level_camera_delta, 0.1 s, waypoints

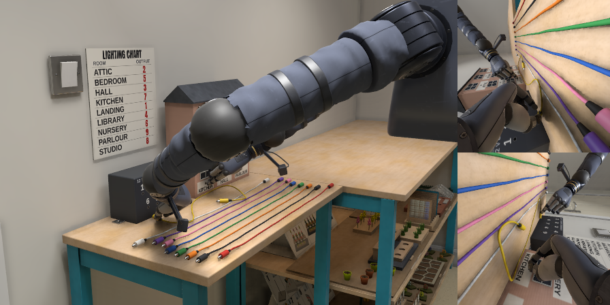R -55 377 1366, -69 61 39, -49 -1 -87, 0, tips 13 43 124, 17 50 125, 6 45 63, -10 43 56, -22 42 51. L -166 399 1147, -53 64 55, -72 0 -70, 3, tips 15 -34 124, 16 -59 125, 6 -44 74, -10 -40 66, -21 -39 60. Base. Camera 1199, 0 21 98, 100 1 0

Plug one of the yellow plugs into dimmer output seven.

R500500500t505524489i504475487m500499501r500500500l501500501 L500503501501499501501t500500500i499499500m500500500r500500500l500500500 B500500500
